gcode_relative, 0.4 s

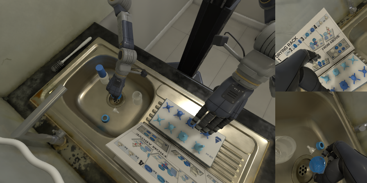R 602 -121 90, 10 -24 -97, 92 38 0, 26, tips 15 18 124, 15 73 125, 6 45 63, -10 42 56, -22 42 51. L 515 249 381, 0 0 -100, -100 0 0, 96, tips 15 12 123, 21 -106 124, 4 -106 125, -13 -107 122, -28 -104 102. Base. Camera 748 197 835, -28 -30 -91, -66 75 -4

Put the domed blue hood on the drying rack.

T1 G91 G1 X-2.9 Y-0.5 Z68.1 A0.0 B0.0 C0.0 S10.8
